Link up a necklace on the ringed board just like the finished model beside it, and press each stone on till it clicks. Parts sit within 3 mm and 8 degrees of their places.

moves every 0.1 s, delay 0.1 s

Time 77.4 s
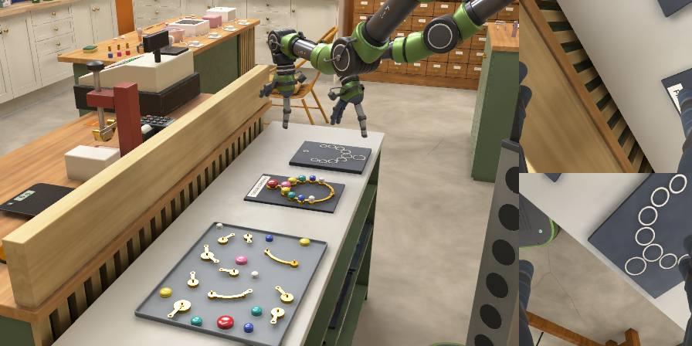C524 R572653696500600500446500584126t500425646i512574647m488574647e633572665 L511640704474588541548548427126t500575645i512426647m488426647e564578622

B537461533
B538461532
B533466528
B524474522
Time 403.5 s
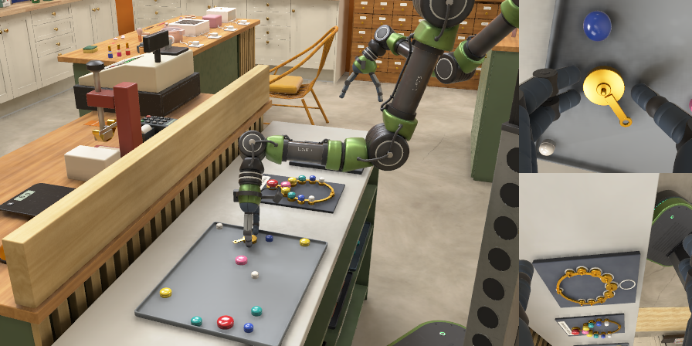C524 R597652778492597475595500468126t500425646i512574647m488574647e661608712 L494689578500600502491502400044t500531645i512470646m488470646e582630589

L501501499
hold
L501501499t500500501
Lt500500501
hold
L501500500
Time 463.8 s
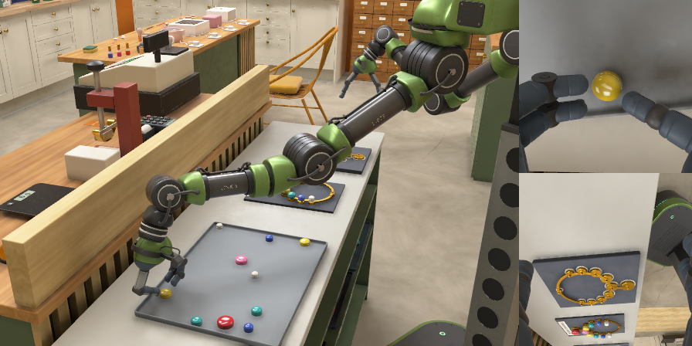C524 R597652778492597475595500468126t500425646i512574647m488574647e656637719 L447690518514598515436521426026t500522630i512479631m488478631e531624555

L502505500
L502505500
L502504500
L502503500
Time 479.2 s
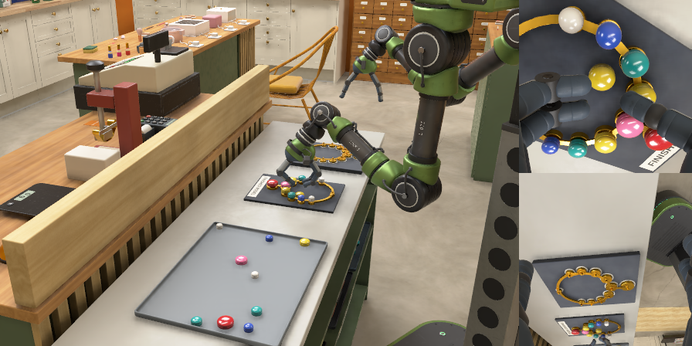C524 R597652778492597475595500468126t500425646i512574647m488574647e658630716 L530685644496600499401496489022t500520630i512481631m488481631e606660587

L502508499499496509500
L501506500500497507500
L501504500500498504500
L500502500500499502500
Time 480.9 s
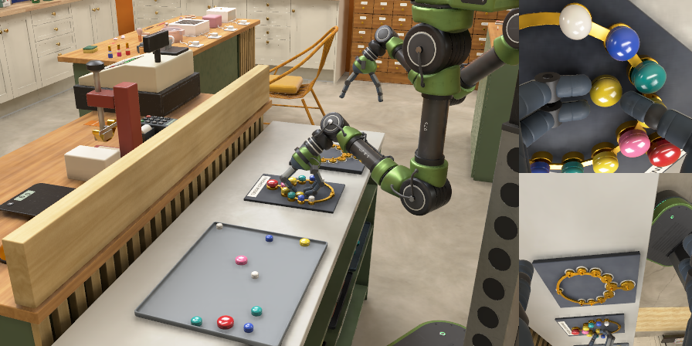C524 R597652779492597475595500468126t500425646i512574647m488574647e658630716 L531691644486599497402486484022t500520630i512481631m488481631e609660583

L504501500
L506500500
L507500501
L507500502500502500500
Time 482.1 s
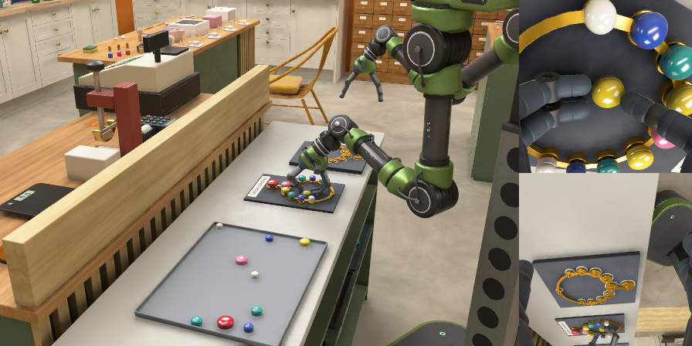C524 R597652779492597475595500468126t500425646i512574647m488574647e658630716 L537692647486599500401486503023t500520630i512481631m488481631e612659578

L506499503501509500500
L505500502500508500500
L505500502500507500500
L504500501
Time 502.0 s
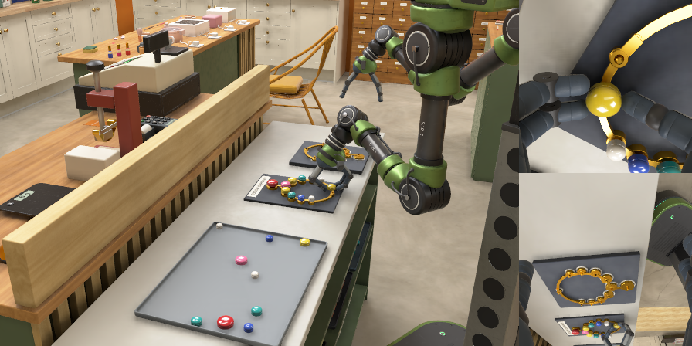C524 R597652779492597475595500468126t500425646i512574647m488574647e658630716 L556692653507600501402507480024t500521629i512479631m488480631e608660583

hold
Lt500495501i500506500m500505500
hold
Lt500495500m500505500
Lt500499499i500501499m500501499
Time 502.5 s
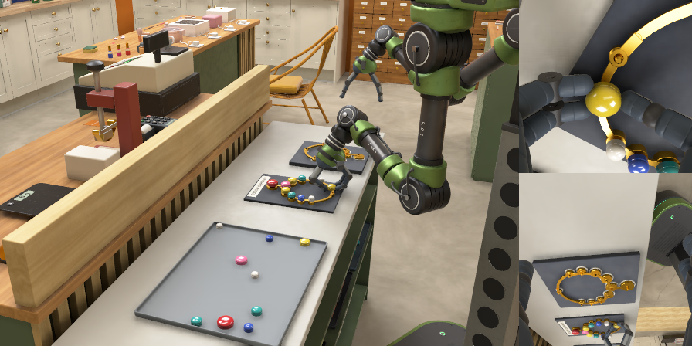C524 R597652779492597475595500468126t500425646i512574647m488574647e658630716 L556692653507600501402507480019t500519631i512483632m488482631e608660583

Lt500497497i500502498m500502498
Lt500496496i500503497m500503497
Li500503498m500503498
Lt500495498i500504499m500504499
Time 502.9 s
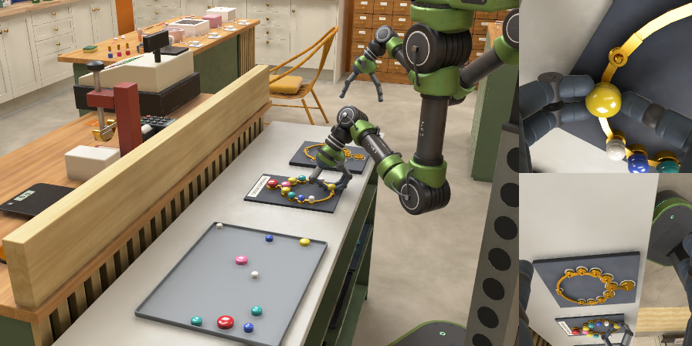C524 R597652779492597475595500468126t500425646i512574647m488574647e658630716 L556692653507600501402507480018t500518629i512483630m488483630e608660583

hold
Lt500496499
hold
hold
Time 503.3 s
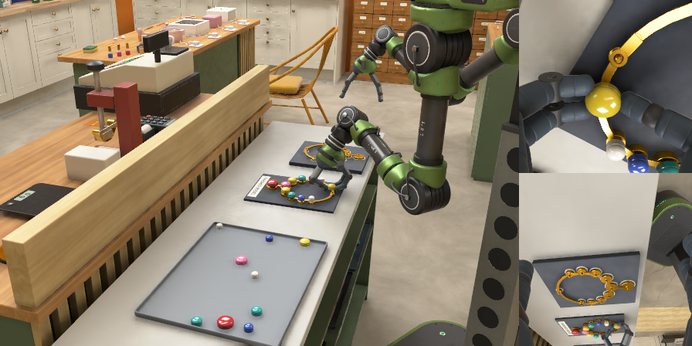C524 R597652779492597475595500468126t500425646i512574647m488574647e658630716 L556692653507600501402507480018t500518629i512483631m488483631e608660583

L501498499
L501497499
L500496499
L500496499
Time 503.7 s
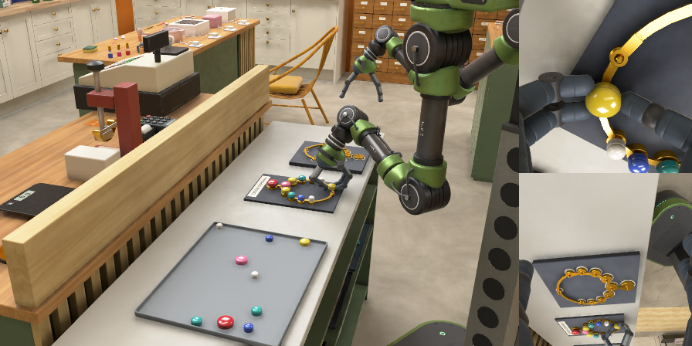C524 R597652779492597475595500468126t500425646i512574647m488574647e658630716 L556691653507600501402507480018t500518629i512483631m488483631e608660583

L500495499
L500494499
L500493499
L500493499
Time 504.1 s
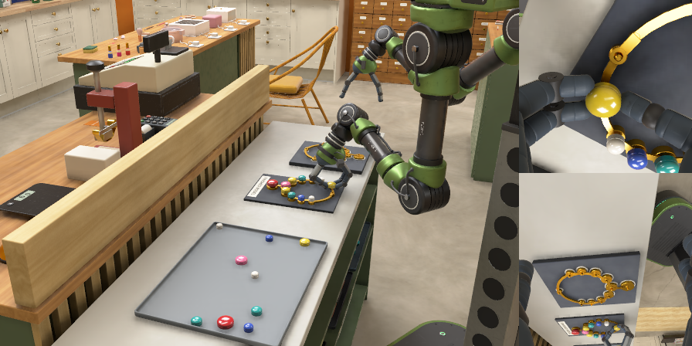C524 R597652779492597475595500468126t500425646i512574647m488574647e658630716 L556689653507600501402507480018t500518629i512483631m488483631e608660583

L501495499
L501496499
hold
hold
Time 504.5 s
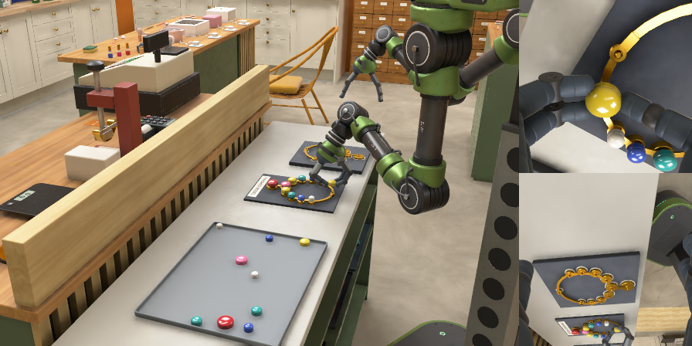C524 R597652779492597475595500468126t500425646i512574647m488574647e658630716 L557688653507600501402507480018t500518629i512483631m488483631e607660583

hold
L500498499
L500497499
L500492499500502500500
L500487500500503500500
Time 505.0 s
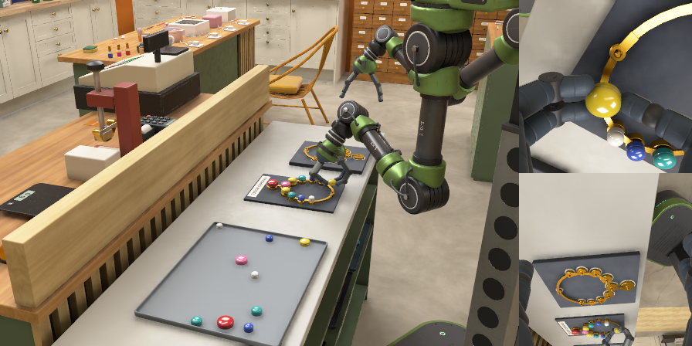C524 R597652779492597475595500468126t500425646i512574647m488574647e658630716 L556687653507600501402507480018t500518629i512483631m488483631e607660584

L502483506500506500500
L504483514500508500500
L506488523500510500500
L508493529500511500500
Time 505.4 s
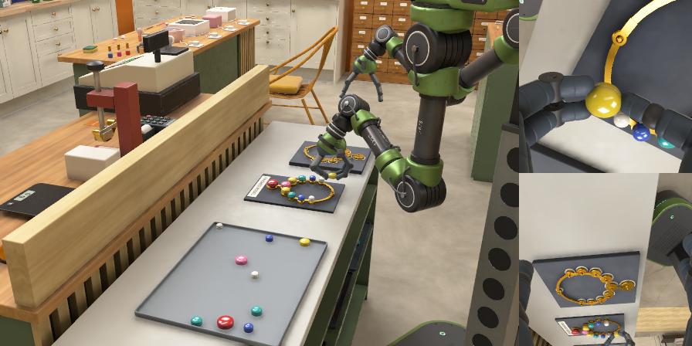C524 R597652779492597475595500468126t500425646i512574647m488574647e658630716 L557682657507600500401507489018t500518629i512483631m488483631e605660588

L508497532500511499500
L509499533501511499500
L508499533501510499500
L509499533501510499500
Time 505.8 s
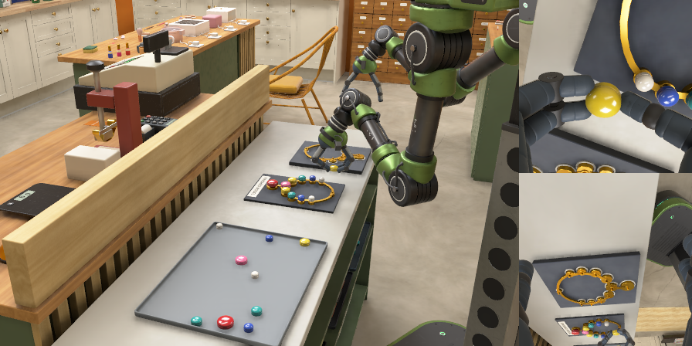C524 R597652779492597475595500468126t500425646i512574647m488574647e658630716 L560681669507600499400507502018t500518629i512483631m488483631e603660595

L509499534500511499500
L509500533500511500500
L508501533500511500500
L508500532501510499500
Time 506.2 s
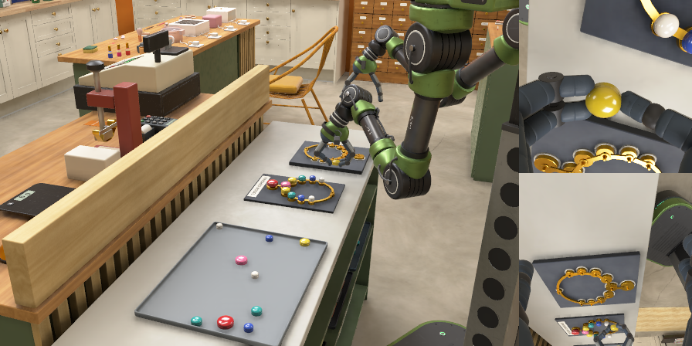C524 R597652779492597475595500468126t500425646i512574647m488574647e658630716 L563682682508600498402508516018t500518629i512483631m488483631e600659603

L508500533501510499500
L509499532501510499500
L508499532500511500500
L508499532500511500500
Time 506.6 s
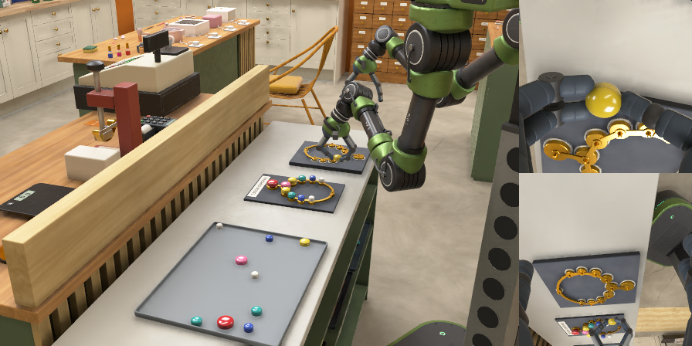C524 R597652779492597475595500468126t500425646i512574647m488574647e658630716 L566682692508600497404509527018t500518629i512483631m488483631e599657612

L508500533500511499500
L509500533501510499500
L509499532501510499500
L508499529501509500500
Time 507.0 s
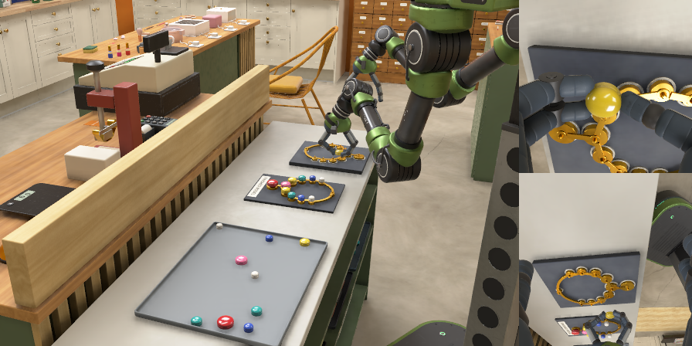C524 R597652779492597475595500468126t500425646i512574647m488574647e658630716 L569682705509600495409510540018t500518629i512483631m488483631e598654620

L507498524500508500500
L506498518500506500500
L505498512500504500500
L502499506501503500500
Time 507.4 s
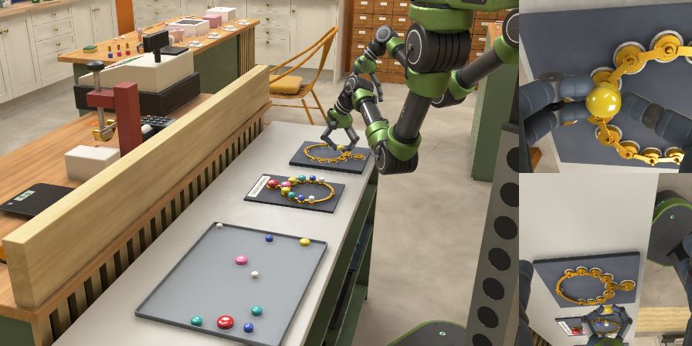C524 R597652779492597475595500468126t500425646i512574647m488574647e658630716 L571682712508599494412510546018t500518629i512483631m488483631e598651626

L501499502
hold
hold
hold
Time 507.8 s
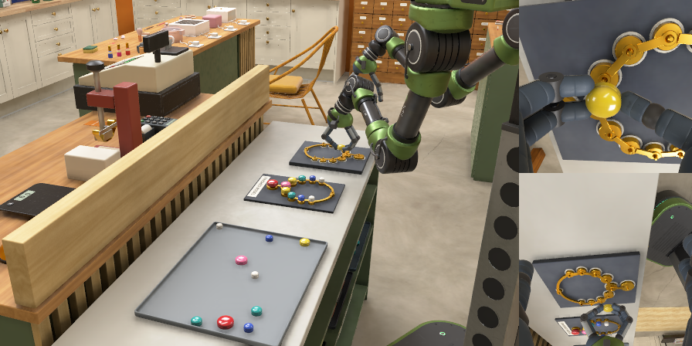C524 R597652779492597475595500468126t500425646i512574647m488574647e658630716 L571682712508600495413510548018t500518629i512483631m488483631e598651626

hold
hold
L499499498
hold
hold
L500499499
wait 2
L500501499
L501503498t500497499i500504497m500504498
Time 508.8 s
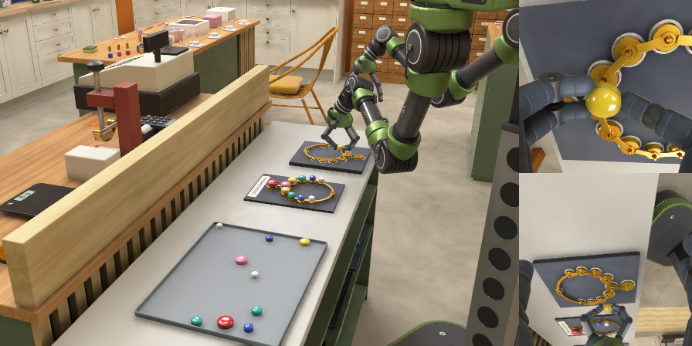C524 R597652779492597475595500468126t500425646i512574647m488574647e658630716 L571681712508600495413510548018t500518629i512483631m488483631e598651626

L502506498
L502508498
L502509498
L501509499
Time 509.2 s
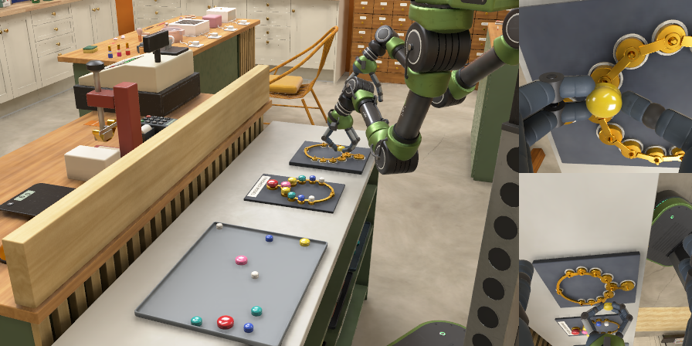C524 R597652779492597475595500468126t500425646i512574647m488574647e658630716 L571684712508600495413510548018t500519630i512484630m488483630e598652625

L501508499
L501507499
L501505498
hold
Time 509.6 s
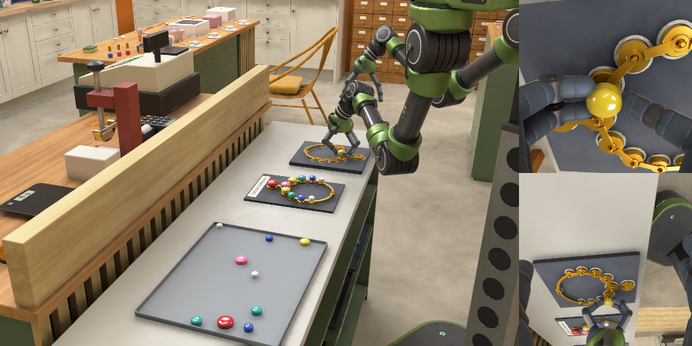C524 R597652779492597475595500468126t500425646i512574647m488574647e658630716 L572687712508600495413510548018t500519630i512484630m488483630e599652624

L500501498t500496498i500503499
L500500499
hold
hold
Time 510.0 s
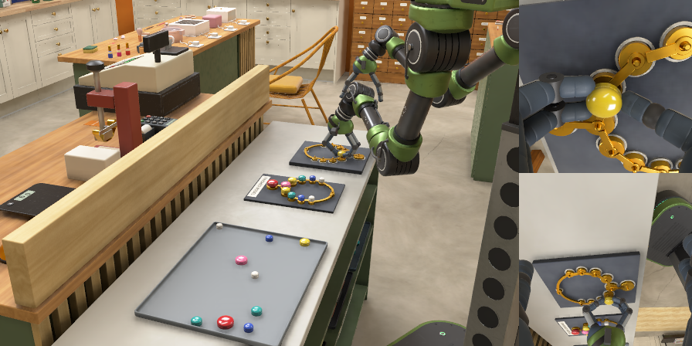C524 R597652779492597475595500468126t500425646i512574647m488574647e658630716 L572687712508600495413510548018t500519629i512483630m488483630e599652624

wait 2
L501499499
L501500499
hold
L501501499
hold
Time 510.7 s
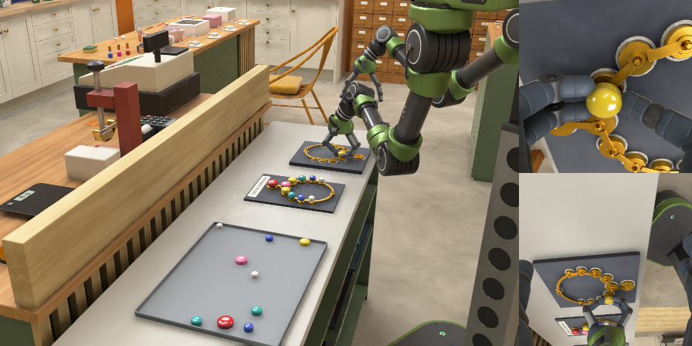C524 R597652779492597475595500468126t500425646i512574647m488574647e658630716 L572688712508600495413510548018t500519629i512483630m488483630e599652624

hold
L500501499
hold
hold
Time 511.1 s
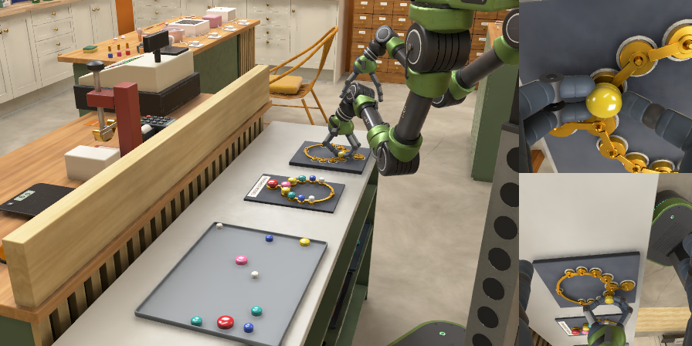C524 R597652779492597475595500468126t500425646i512574647m488574647e658630716 L572688712508600495413510548018t500519629i512483630m488483630e599652624

L500501499
hold
L499501499
L500501499
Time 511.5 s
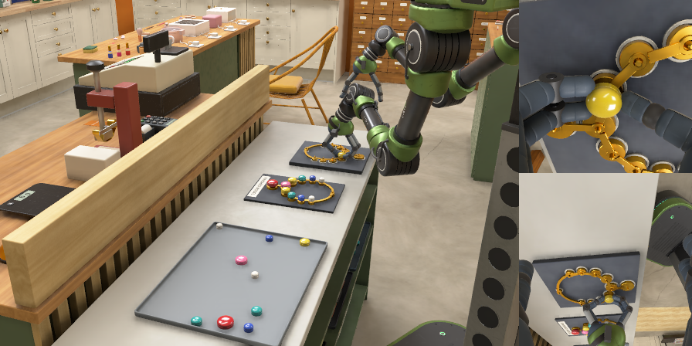C524 R597652779492597475595500468126t500425646i512574647m488574647e658630716 L572689712508600495413510548018t500519629i512483630m488483630e599652624

hold
L500501499t500495498i500502500
hold
L500501499
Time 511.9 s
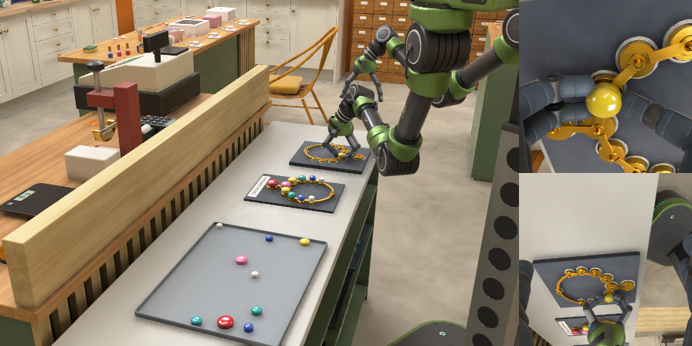C524 R597652779492597475595500468126t500425646i512574647m488574647e658630716 L572689712508600495413510548018t500518629i512483631m488483630e599652624

L500501499
hold
hold
L500499499
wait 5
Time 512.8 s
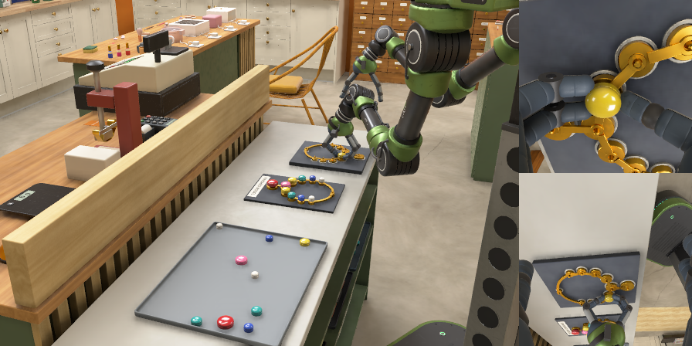C524 R597652779492597475595500468126t500425646i512574647m488574647e658630716 L572689712508600495413510548018t500518629i512483631m488483630e599652624

L500500498
hold
hold
L500501498
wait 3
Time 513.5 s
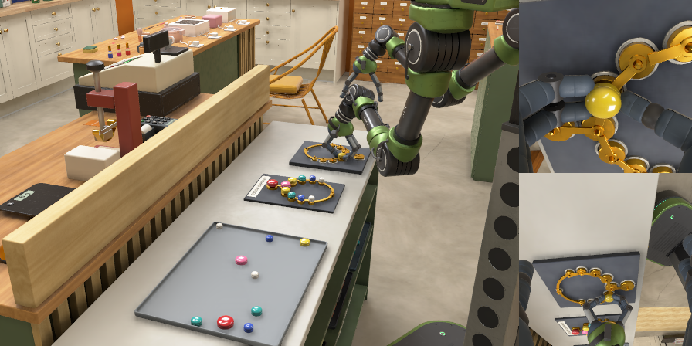C524 R597652779492597475595500468126t500425646i512574647m488574647e658630716 L572689712508600495413510548018t500518629i512483631m488483630e599652624

L500502499
hold
L500503499
hold
L500503498
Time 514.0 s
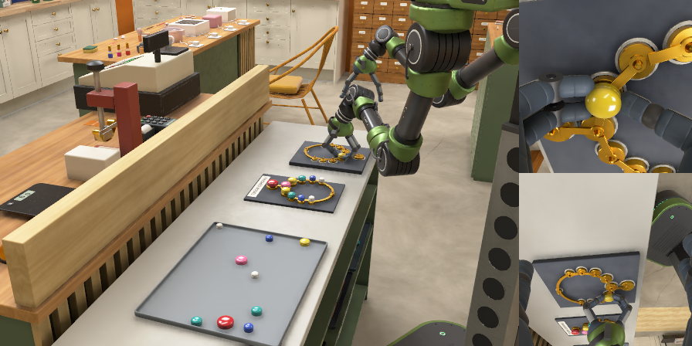C524 R597652779492597475595500468126t500425646i512574647m488574647e658630716 L572689712508600495413510548018t500518629i512483630m488483630e599652624

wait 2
L500502498
L500501498
L500500498
L500499498
L500498498
hold
L500498499
hold
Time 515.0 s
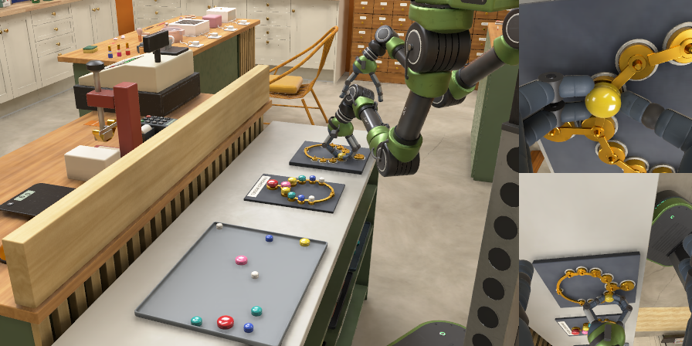C524 R597652779492597475595500468126t500425646i512574647m488574647e658630716 L572689712508600495413510548018t500518629i512483631m488483630e599653623

hold
hold
hold
L500500499
hold
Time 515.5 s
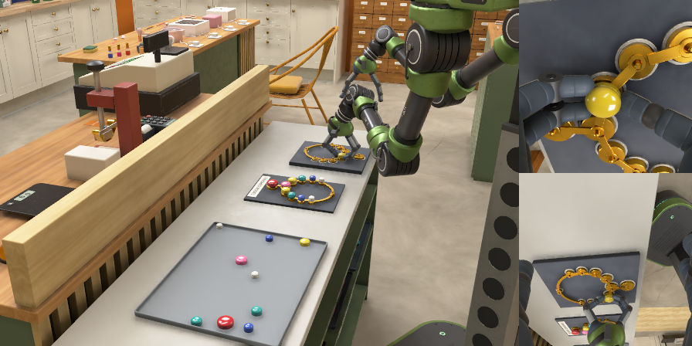C524 R597652779492597475595500468126t500425646i512574647m488574647e658630716 L572689712508600495413510548018t500518629i512483631m488483630e599652624

L500501499t500497498m500503499
Lt500499500i500501500m500501500
Lt500501500i500499500m500499500
Lt500502500i500498500m500498500
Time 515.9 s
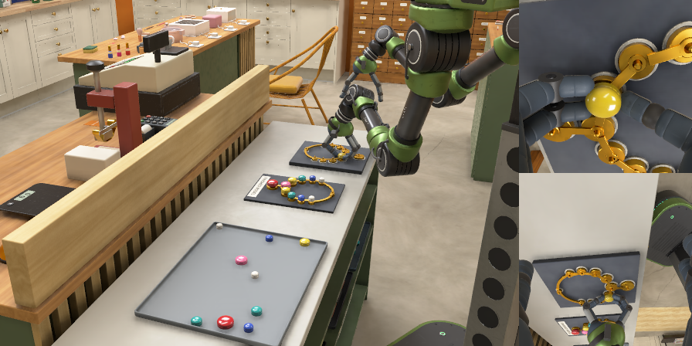C524 R597652779492597475595500468126t500425646i512574647m488574647e658630716 L572689712508600495413510548019t500519629i512483631m488482631e599652624

Lt500503500i500496500m500497500
Li500497500m500497500
hold
Li500499500
Lt500501500i500499500
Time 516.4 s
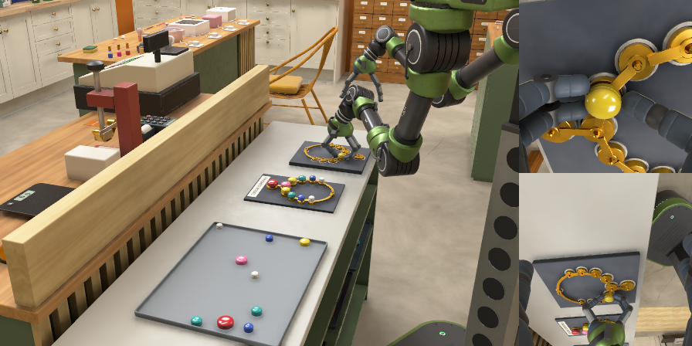C524 R597652779492597475595500468126t500425646i512574647m488574647e658630716 L572690712508600495413510548026t500522630i512479631m488479631e599652623

L501499499
hold
L501496500
L500493500t500501500m500499500
L500489500
L500487499t500502500i500498500m500498500
L501485499t500501500
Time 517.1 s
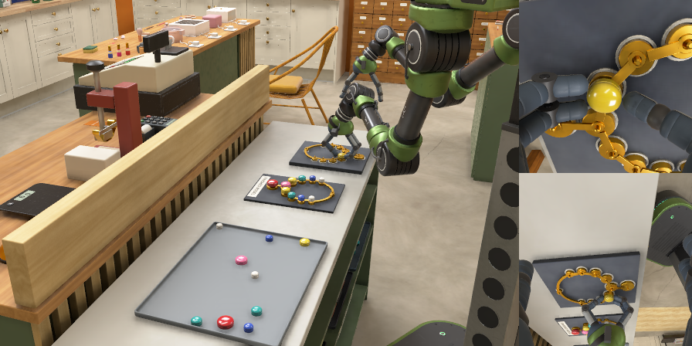C524 R597652779492597475595500468126t500425646i512574647m488574647e658630716 L572687712508600495413510548027t500523630i512479631m488478631e599652624

L501483499t500502500i500498500m500498500
L501484498
L500486498
L500491499
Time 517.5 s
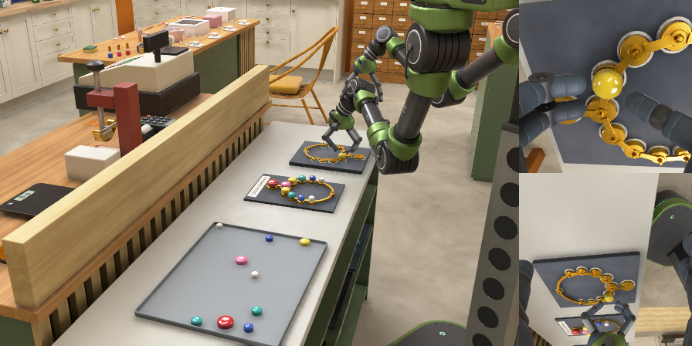C524 R597652779492597475595500468126t500425646i512574647m488574647e658630716 L572682712508600495413509548031t500525630i512477631m488476631e598652626

hold
hold
hold
L499499497500499500500i500499500m500499500
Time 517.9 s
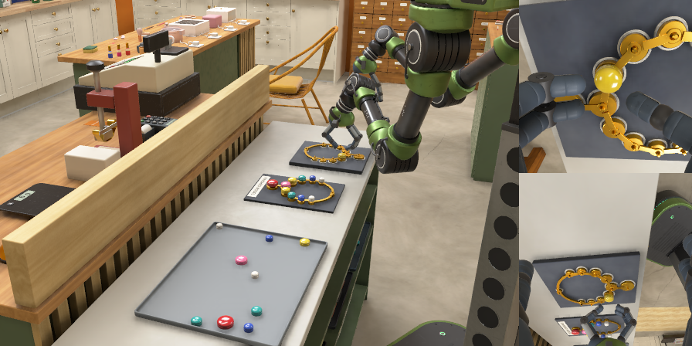C524 R597652779492597475595500468126t500425646i512574647m488574647e658630716 L572680712508600495413510548032t500525630i512476631m488476631e598651626

L497499494500498500500
L492498487500496500500
L487497479500494501500
L480495467501490501500
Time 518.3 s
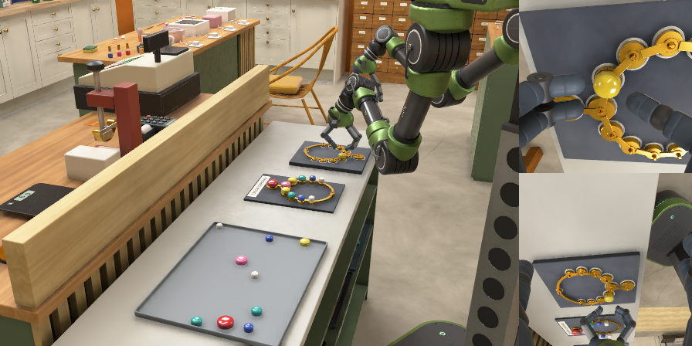C524 R597652779492597475595500468126t500425646i512574647m488574647e658630716 L570680709508600495411509544032t500525630i512476631m488475631e598652624

L474494457501488502500
L470493451501485502500
L469494448500484502500
L471496446500484501500
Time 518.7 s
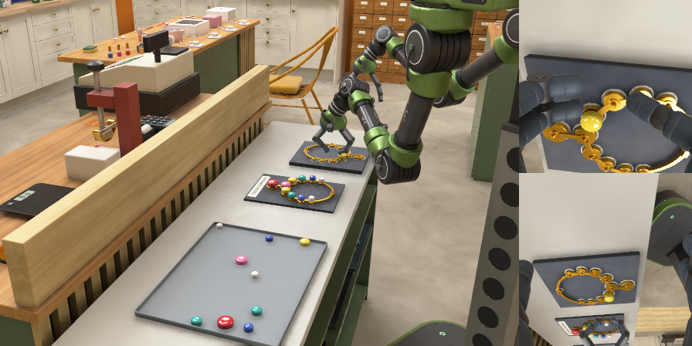C524 R597652779492597475595500468126t500425646i512574647m488574647e658630716 L560678694507600498405507529033t500525630i512476631m488475631e597656614

L472497445500483501500
L472498444500483501500
L473498444499483501500
L473498444499483501500
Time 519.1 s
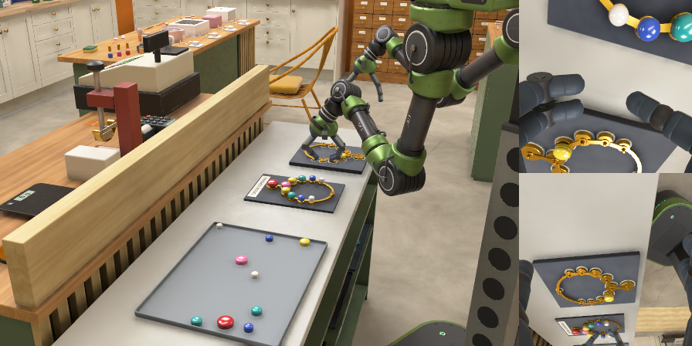C524 R597652779492597475595500468126t500425646i512574647m488574647e658630716 L549677672506600500400506507033t500525630i512476631m488475631e598658603

L474498444499483501500
L473499444500483501500
L473500444500483501500
L473500444499483501500
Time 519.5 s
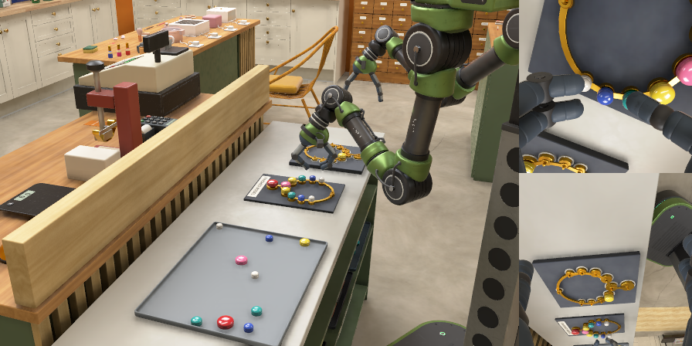C524 R597652779492597475595500468126t500425646i512574647m488574647e658630716 L541677656505600501401506489033t500525630i512476631m488475631e601660594

L473500444499483501500
L474500444499483501500
L475500444499483501500
L475500445499483501500
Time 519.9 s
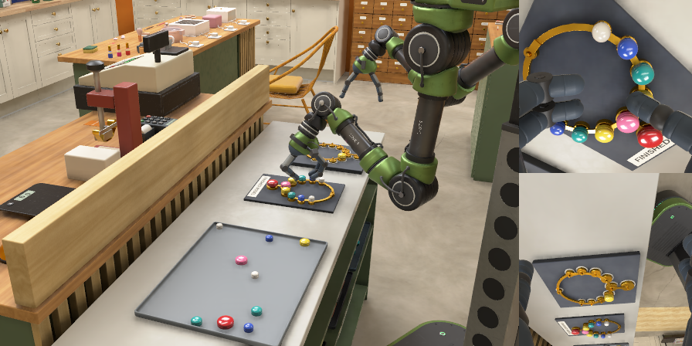C524 R597652779492597475595500468126t500425646i512574647m488574647e658630716 L532677636505600502405505469033t500525630i512476631m488475631e603660589

L474500446499483501500
L473499445499483501500
L473499444499483501500
L473499444499483501500
